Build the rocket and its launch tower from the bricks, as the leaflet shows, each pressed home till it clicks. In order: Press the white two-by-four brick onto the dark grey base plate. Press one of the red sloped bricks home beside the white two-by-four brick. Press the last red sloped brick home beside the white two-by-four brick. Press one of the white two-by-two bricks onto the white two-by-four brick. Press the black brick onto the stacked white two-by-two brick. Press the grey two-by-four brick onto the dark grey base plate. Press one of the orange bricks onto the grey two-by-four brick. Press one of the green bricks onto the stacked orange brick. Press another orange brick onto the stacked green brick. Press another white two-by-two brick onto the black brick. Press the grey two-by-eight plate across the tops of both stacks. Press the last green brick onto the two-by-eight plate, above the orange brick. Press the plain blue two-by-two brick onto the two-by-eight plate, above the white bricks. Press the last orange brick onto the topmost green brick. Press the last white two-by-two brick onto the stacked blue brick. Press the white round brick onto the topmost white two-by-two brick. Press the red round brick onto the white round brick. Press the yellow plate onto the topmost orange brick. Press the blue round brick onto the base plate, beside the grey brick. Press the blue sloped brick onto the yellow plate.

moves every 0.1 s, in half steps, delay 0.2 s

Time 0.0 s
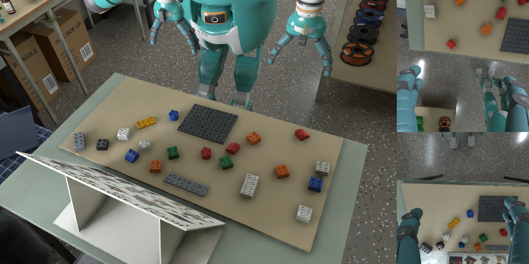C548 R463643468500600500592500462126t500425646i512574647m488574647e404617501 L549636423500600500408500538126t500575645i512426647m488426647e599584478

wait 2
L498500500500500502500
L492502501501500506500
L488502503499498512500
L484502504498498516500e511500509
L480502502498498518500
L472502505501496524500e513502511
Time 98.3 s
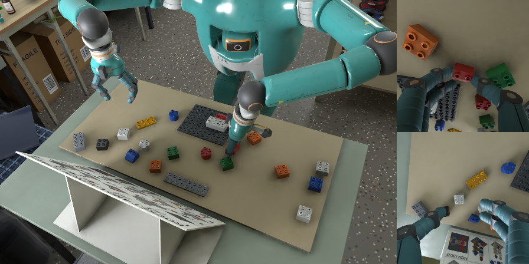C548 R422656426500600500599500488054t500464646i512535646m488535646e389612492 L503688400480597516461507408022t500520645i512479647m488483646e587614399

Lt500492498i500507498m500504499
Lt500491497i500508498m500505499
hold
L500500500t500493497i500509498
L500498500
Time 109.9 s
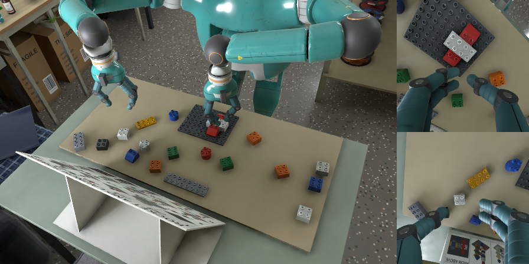C548 R421662424500600500599500488049t500467645i512533646m488533646e389614491 L498672413500600500599500517012t500515646i512486647m488486647e571602400

R490542487t500500501 L577484468500476498500t500502500i500497500m500497500
R493542489t500501500i500498500m500498500 L575484469500478500500t500508500i500492500m500492500
R497542490500498500500i500499500m500499500 L575486469500478500500t500503500i500497500m500497500
R497540492i500498500m500498500 L569488469500478500500t500508500i500492500m500492500
R498536496t500502500i500499500m500499500 L561490472500480498500t500502500i500497500m500497500
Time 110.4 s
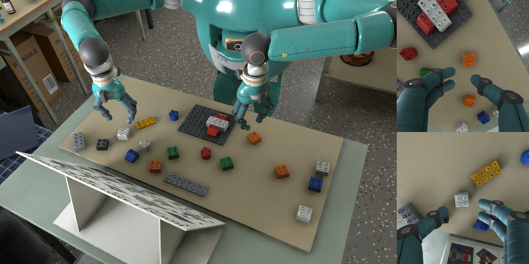C548 R419674421500600501599500488047t500468646i512532647m488532647e389620490 L519667404500600500592501539025t500522646i512479647m488479647e594600405

R500528498t500501500i500499500m500499500 L548492480502486498500t500506500i500494500m500494500
R500520498 L535494486500490500500
R498510498 L519496492500494500500
hold
R500500500
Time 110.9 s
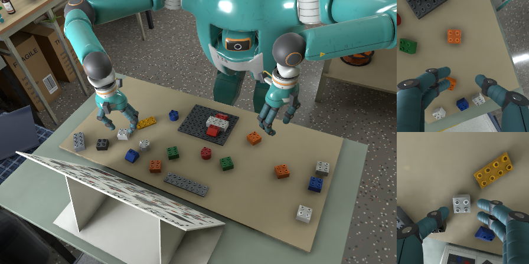C548 R418682420500600501599500489045t500469646i512531647m488531647e390624489 L534665398500600500585500552039t500529646i512472647m488472647e608600411

hold
Ri500499500m500499500
R500504500
R500508500t500502500
R500514502t500501500i500499500m500499500
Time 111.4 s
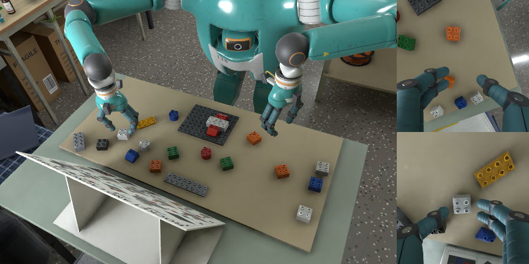C548 R418683420500600500599500488044t500469646i512530647m488530647e390624489 L535664397500600500584500554044t500531646i512470647m488470647e609600411

R500518502t500502500
R500520502i500499500m500499500
R500520500i500499500m500499500
R500514500
R498508500
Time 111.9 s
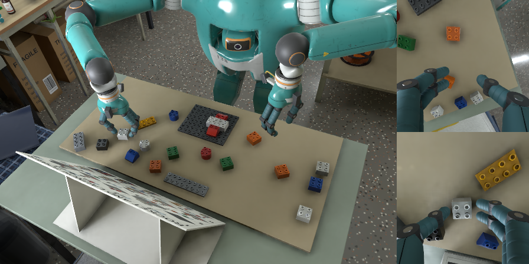C548 R418687420500600500599500489041t500471646i512529647m488529647e390626489 L535664397500600500584500554044t500531646i512470647m488470647e609600411

hold
R500502502
Rt500505500i500496500m500496500
R500500500t500512500i500488500m500488500
Ri500488500m500488500
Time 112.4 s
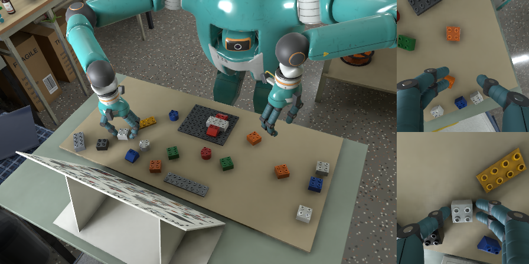C548 R418689420500600500599500489041t500471646i512529647m488529647e389627489 L535664397500600500584500554044t500531646i512470647m488470647e609600411

Rt500506500i500495500m500495500
Ri500494499m500494499
Rt500507497
Rt500512496i500492498m500492498
Rt500515495i500491497m500491497
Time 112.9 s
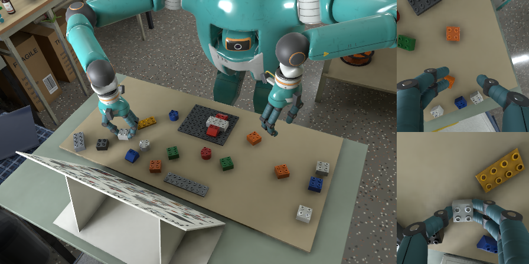C548 R418688420500600500599500489024t500479647i512520647m488520647e389627489 L535664397500600500584500554044t500531646i512470647m488470647e609600411

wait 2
R500498500
R500496500i500490497
R500490500
R500486500
R502482500
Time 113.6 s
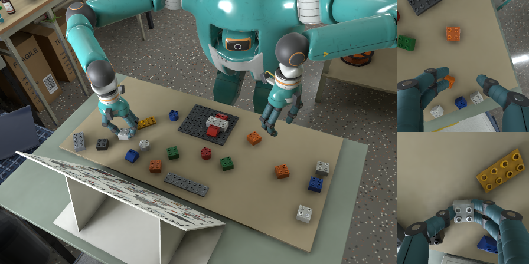C548 R418688420500600501599500488020t500482646i512520647m488520647e389627489 L535664397500600500584500554044t500531646i512470647m488470647e609600411

R502482500
R500488500
hold
hold
hold
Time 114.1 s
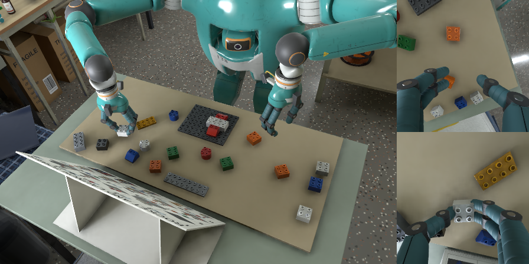C548 R418684420500600500599500489020t500482646i512520647m488520647e389625489 L535664397500600500584500554044t500531646i512470647m488470647e609600411

R508488499
R518478500
R532474502498504500500e505484489
R547478502500508500500 Le498494502
R559486503500510500500
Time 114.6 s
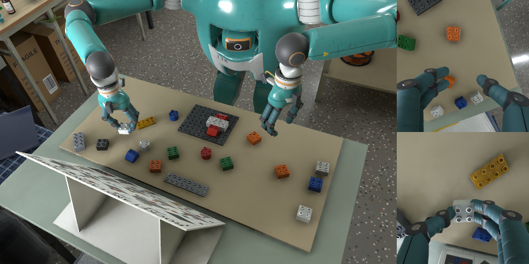C548 R421681420500600500599500488020t500482646i512520647m488520647e390624488 L535664397500600500584500554044t500531646i512470647m488470647e609600411

R565494504500510498500
R567500504502510498500
R565500504502512500500
R565500504500512500500
R567500504500510498500
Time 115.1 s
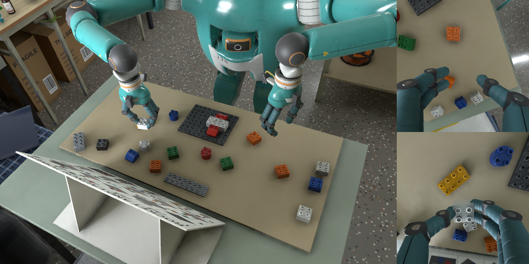C548 R436679421500600500598500480020t500482646i512520647m488520647e393623482 L535664397500600500584500554044t500531646i512470647m488470647e609599411

R567500502500510498500
R567500502500512500500e528498462
R567498502502512500500
R569496502502510500500
R567496502500510498500
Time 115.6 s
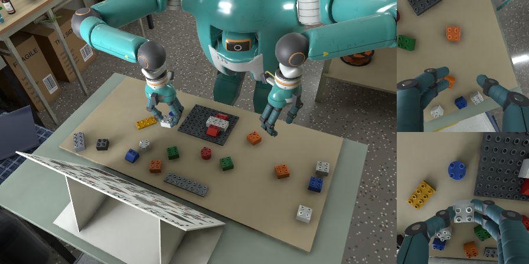C548 R456679422500600501595500468020t500482646i512520647m488520647e399624473 L535664397500600500584500554044t500531646i512470647m488470647e609600411

R565500504500512498500
R567500504500512500500
R567498504500510500500
R565498502500508500500
R563502502500508498500
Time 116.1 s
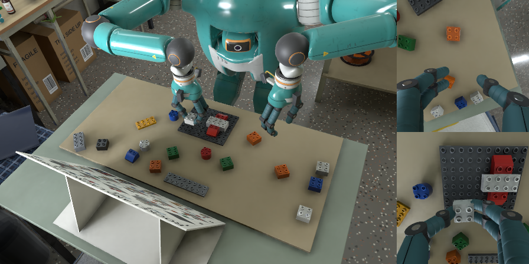C548 R473678423501600501591500459020t500482646i512520647m488520647e409625462 L535664397500600500584500554044t500531646i512470647m488470647e609600411

R559504503e543496473
R553504502
R538508501500500500500
R523516503 L500502500
R510510501
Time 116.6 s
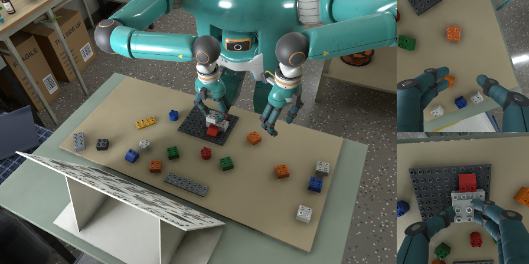C548 R491679424501600501589499454020t500482646i512520647m488520647e421624454 L535664397500600500584500554044t500531646i512470647m488470647e609599411

hold
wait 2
R500502502
R500504504500498498500
hold
R500502502500500500500
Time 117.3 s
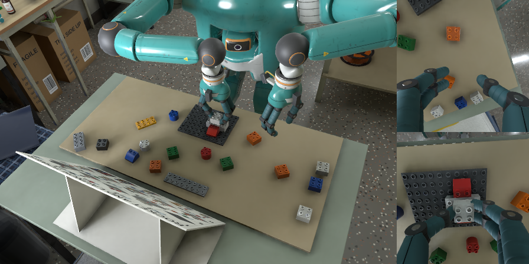C548 R493681424501600501589499454020t500482646i512520647m488520647e423626453 L535664397500600500584500554044t500531646i512470647m488470647e609599411

R500504500
R500504500
hold
hold
R500504500
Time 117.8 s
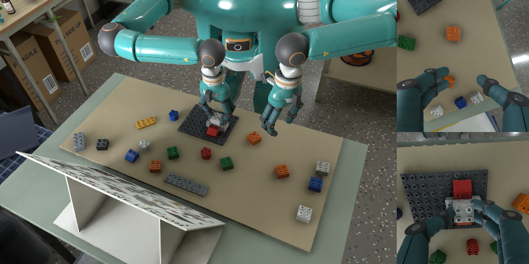C548 R493681424502600501589499454020t500482646i512520647m488520647e423626453 L535664397500600500584500554044t500531646i512470647m488470647e609599411

R500508500
R500510500
R500510500
R500512500
hold
R500512500
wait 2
R500514500
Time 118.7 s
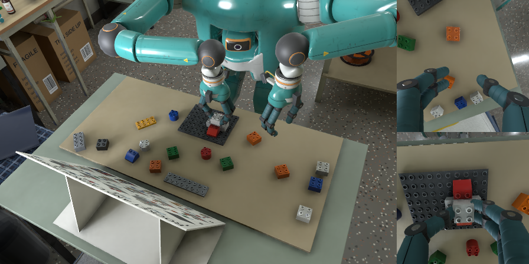C548 R493682424502600500589499454020t500482645i512519646m488519646e423627453 L535664397500600500584500554044t500531646i512470647m488470647e609599411

hold
hold
hold
R500516502
R500518502
hold
R500520502
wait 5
R500510500t500506498i500495499m500495499
R498502500t500499500i500499500m500499500
R498498500t500498500i500501500m500502500
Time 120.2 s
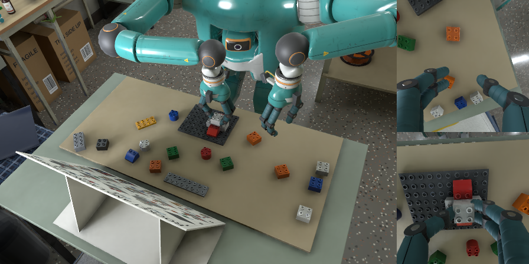C548 R493682424501600500589499454020t500483645i512520646m488520646e423627453 L535664397500600500584500554044t500531646i512470647m488470647e609599411

R500496500t500497500i500503500m500503500
R502488500t500497500i500504500m500504500
R502480500498500502500t500501500i500500499m500500499
R502474498t500499500i500501500m500501500
R501474496500500502500t500504500i500495500m500496500
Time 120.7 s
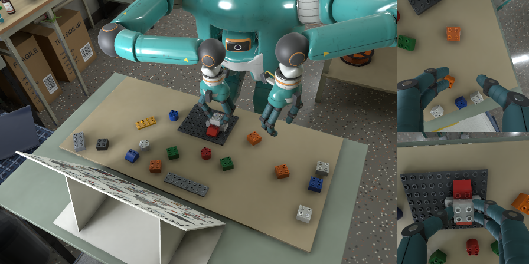C548 R493681424502600501589499454026t500479645i512522647m488522647e423626453 L535664397500600500584500554044t500531646i512470647m488470647e609599411

R502482498m500496500
Rt500505500i500495500m500495500
Rt500505500i500495500m500495500
Rt500505500i500495500m500496500
R500504500t500505500i500495500m500495500
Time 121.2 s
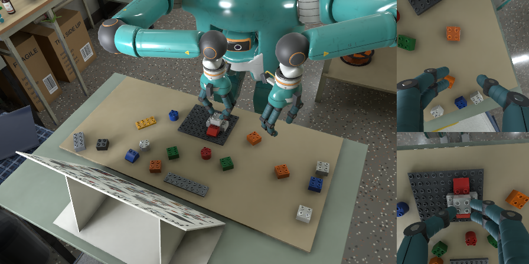C548 R493676424500600500589500454020t500482645i512519647m488519646e424623452 L535664397500600500584500554044t500531646i512470647m488470647e609599411

R500508500i500495500m500495500
Ri500495500m500495500
Ri500499500m500499500
Rt500505499i500497499m500498499
Rt500501500i500499500m500498500
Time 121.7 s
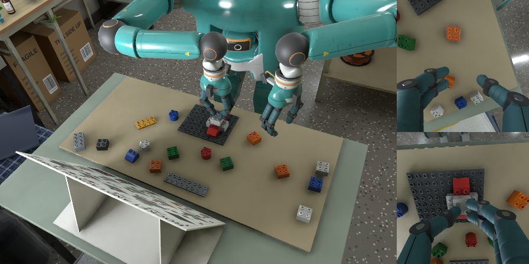C548 R493677424500600500589500454007t500489645i512512647m488513646e424624452 L535664397500600500584500554044t500531646i512470647m488470647e609599411

Rt500502499i500497499m500498499
R500506500t500498500i500499500m500499500
R500512500
R500516500t500498501i500501500m500500501
R500518500t500498502i500501501
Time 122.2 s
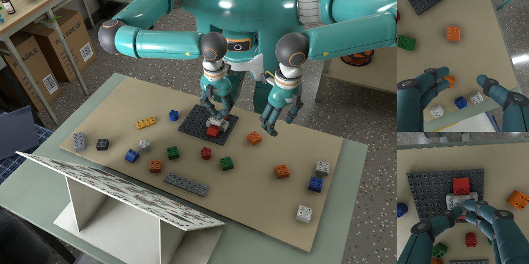C548 R493677424500600500589500454002t500491644i512509646m488510646e424624452 L535664397500600500584500554044t500531646i512470647m488470647e609599411

Rt500500501i500499500
R500516500t500503499i500497499m500498499
Rt500504499m500497499
Rt500503499m500498499
R500516500t500501500
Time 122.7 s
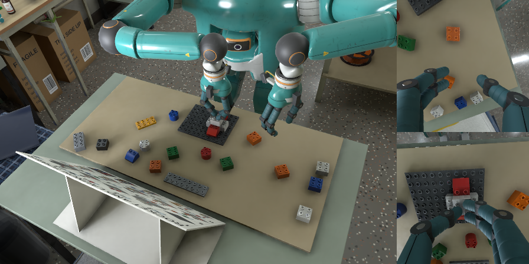C548 R493678424500600500589500454000t500491644i512507645m488509645e424624452 L535664397500600500584500554044t500531646i512470647m488470647e609599411

Rt500499501i500501501m500501501
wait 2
R498512500t500498501
R498506500i500502501m500502501
R498502500
R498498500t500497501
R498490500i500502501m500502501
R500484500t500498501i500502501
R502482502t500497501i500503501m500502501
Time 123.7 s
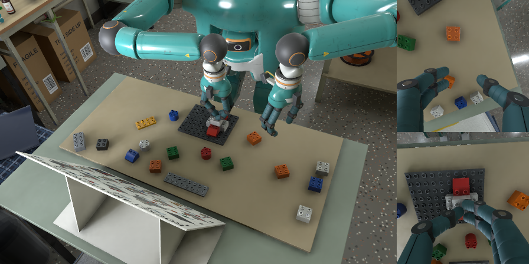C548 R493678424500600500589500454000t500492644i512507645m488508645e424624452 L535664397500600500584500554044t500531646i512470647m488470647e609600411

R500500500t500498501m500501501 L500500500
hold
hold
hold
hold
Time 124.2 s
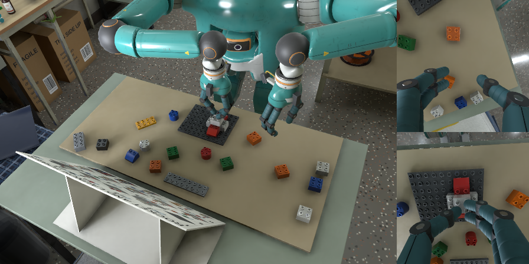C548 R493676424500600500589500454004t500489645i512510646m488510646e424623452 L535664397500600500584500554044t500531646i512470647m488470647e609599411

R483494496
R463488493500498500500t500498500i500502500m500502500
R442490491500494500500
R426496491500490500500t500495500i500504500m500505500
R418500490500486500500t500495500i500505500m500505500
R414500488500484500500
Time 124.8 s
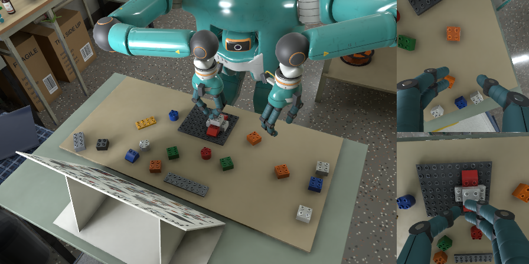C548 R488674423500600500589500455005t500488645i512511646m488511647e419623455 L535664397500600500584500554044t500531646i512470647m488470647e609599411

R414500486500484500500t500494500i500507500m500506500
R412502489500484500500i500505500
R412500487500486502500t500492500i500508500m500508500
R411500485500486502500t500496500i500504500m500504500e464490539
R413502485500484500500t500492500i500508500m500509500
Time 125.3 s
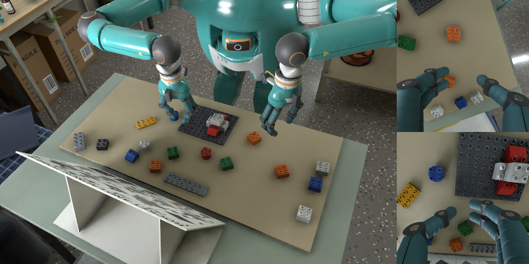C548 R462674419501600500595499470021t500480645i512518646m488518647e405623467 L535664397500600500584500554044t500531646i512470647m488470647e609599411

R414504486500484500500t500496500i500504500m500504500
R414504488500486500500t500493500i500507500m500507500
R416508488500486500500t500496500
R416508486498484502500
R413508485498484502500
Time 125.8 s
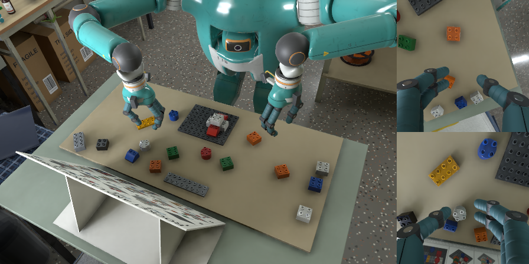C548 R438675416501600501599499483038t500472645i512526646m488526647e396623477 L535664397500600500584500554044t500531646i512470647m488470647e609600411

R414510486500486500500
R416510488500488500500e492496517
R422514487
R432518488
R451528494
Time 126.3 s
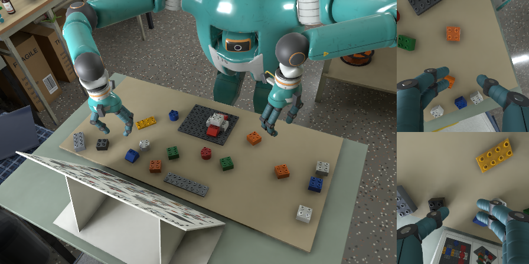C548 R415677412501600500600499497044t500469645i512530646m488530647e393623483 L535664397500600500584500554044t500531646i512470647m488470647e609599411

R471524495
R488516499
hold
hold
hold
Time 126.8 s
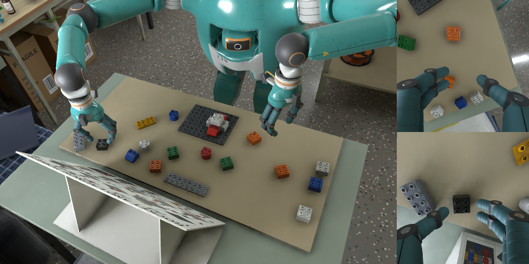C548 R403683410501600500600499498044t500469645i512530646m488530647e392625484 L535664397500600500584500554044t500531646i512470647m488470647e609599411

R500504500
R500510500m500499500
R500516500t500504499i500497499m500497499
R498520500t500502500i500498500m500498500
R498520498t500503500i500498500m500498500
